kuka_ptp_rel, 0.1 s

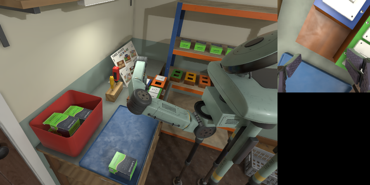R joints -6 111 83 102 68 92 -18, 551 -361 105, 1 -1 -100, -98 -18 -1, 96. Torso joints 620. Base. Camera 588 548 788, -3 -80 -60, -100 -1 6

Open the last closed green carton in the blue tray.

PTP_REL {A1 -4.62, A2 0.15, A3 -0.88, A4 2.88, A5 -0.42, A6 -0.31, A7 -1.75}
